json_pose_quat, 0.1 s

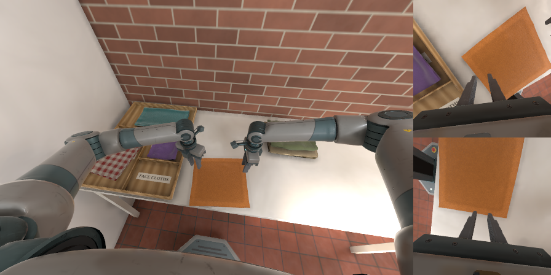R 532 -133 889, -3 -1 -100, 99 10 -3, 32. L 508 120 894, -1 -11 -99, -37 -92 10, 33. Base. Head 8 50. Camera 133 11 1577, 63 9 -77, 14 -99 0
{"right": {"position": [0.532, -0.133, 0.889], "rotation": [0.009, -0.671, -0.741, 0.012], "gripper": 0.032}, "left": {"position": [0.508, 0.120, 0.894], "rotation": [0.054, 0.981, -0.187, 0.007], "gripper": 0.033}, "base": [0.000, 0.000, 0.000], "head": [0.138, 0.872]}

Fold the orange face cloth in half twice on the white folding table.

{"right": {"position": [0.548, -0.131, 0.885], "rotation": [0.012, -0.671, -0.741, 0.016]}, "left": {"position": [0.524, 0.122, 0.892], "rotation": [0.042, 0.956, -0.289, 0.010]}}
